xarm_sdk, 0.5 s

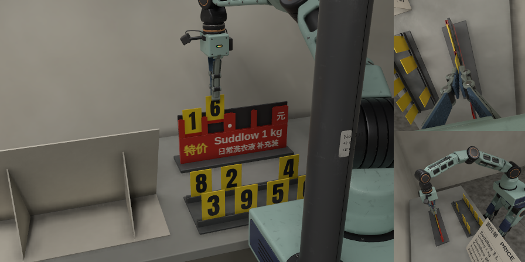R 684 43 224, -1 0 -100, 100 0 -1, 2. Base. Camera -470 394 634, 89 -22 -40, -26 -97 -4
arm.set_servo_cartesian([683.8, 42.7, 223.6, -179.6, -0.1, 90.3])
arm.set_gripper_position(12)
base.move(0.0, 0.0, 0.0)

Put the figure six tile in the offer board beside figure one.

arm.set_servo_cartesian([684.0, 42.4, 189.1, -179.7, -0.2, 90.3])
arm.set_gripper_position(0)
base.move(-0.1, -0.1, 0.0)
